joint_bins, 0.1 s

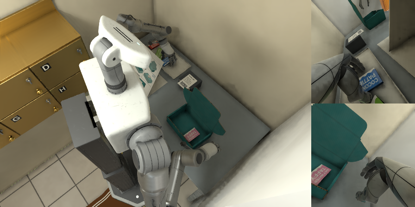R joints -16 40 -43 130 -19 -60 55, 385 -227 950, 14 1 -99, 99 8 14, 47, tips 13 19 134, 24 83 135, 6 83 135, -11 83 131. L joints 29 58 -54 56 123 -54 -99, 512 510 820, 0 0 -100, -32 95 0, 69, tips 12 -9 134, 25 -93 136, 6 -94 135, -11 -94 131. Torso joints 940. Base. Camera 13 -419 2146, 18 43 -89, 91 -42 -2

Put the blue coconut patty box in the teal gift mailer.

128 128 128 128 128 128 128 116 128 128 128 128 128 128 128 128 128 128 128 128 128 128 128 128 128 128 128 150 129 126 128 128 130 128 128 130 128 128 130 128 128 128 128 128
